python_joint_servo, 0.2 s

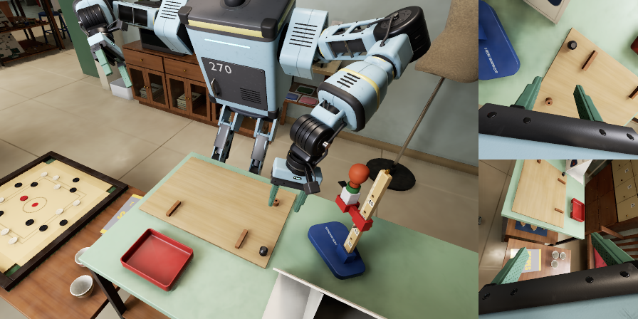R joints -21 97 56 131 114 -47 -78, 427 -243 305, 37 65 -66, 73 24 64, 110. L joints -30 131 30 99 112 -48 48, 526 360 131, 12 -10 -99, 29 -95 13, 58. Torso joints 416. Base. Camera 988 425 638, -71 -31 -63, -43 90 4
right.servo_j([-0.365, 1.685, 0.969, 2.286, 1.986, -0.819, -1.369])
right.gripper.move(0.110)
left.servo_j([-0.516, 2.284, 0.518, 1.727, 1.954, -0.835, 0.837])
left.gripper.move(0.058)
torso.move(0.416)
base.move(0.000, 0.000, 0.000)

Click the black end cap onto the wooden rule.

right.servo_j([-0.360, 1.684, 0.973, 2.285, 1.991, -0.822, -1.370])
left.servo_j([-0.727, 2.429, 0.634, 1.453, 2.039, -0.907, 0.774])
torso.move(0.414)
